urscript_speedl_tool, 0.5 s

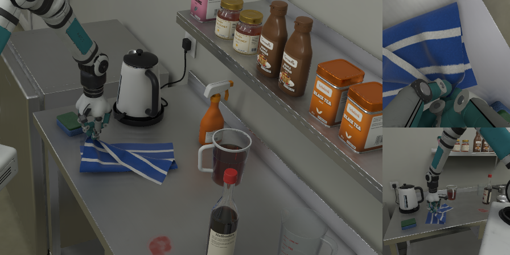R -211 1116 1642, 0 100 -1, -44 1 90, 3, tips 0 -3 145, -21 7 88, 5 12 145, -6 10 145, 14 5 112. Camera 2060, 5 54 84, 100 -8 0

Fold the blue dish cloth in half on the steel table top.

speedl(in_tool([0.012, 0.063, 0.076, -0.01, 0.01, -0.17]), a=5)
rq_move(251)
set_thumb([0.000, 0.000, 0.000])
set_index([0.000, 0.000, 0.000])
set_middle([0.000, 0.000, 0.000])
set_ring([0.000, 0.000, 0.000])
set_little([0.000, 0.000, 0.000])
